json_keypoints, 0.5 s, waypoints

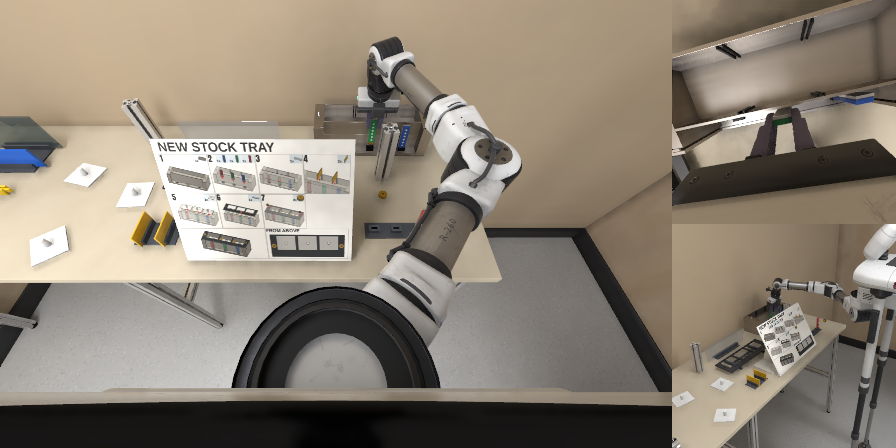R 928 -116 111, 26 -1 -97, -2 -100 1, 21. Base. Head 0 57. Camera 240 0 614, 54 0 -84, 0 -100 0
{"arm": {"points": [896.8, -114.4, 227.5, 927.9, -95.0, 111.4, 927.2, -136.1, 111.6]}, "base": [0.0, 0.0, 0.000], "head": [0.000, 1.001]}

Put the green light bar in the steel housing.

{"arm": {"points": [894.7, -114.5, 221.5, 925.7, -105.4, 105.4, 925.4, -125.7, 105.5]}, "base": [-0.6, 0.1, 0.000]}
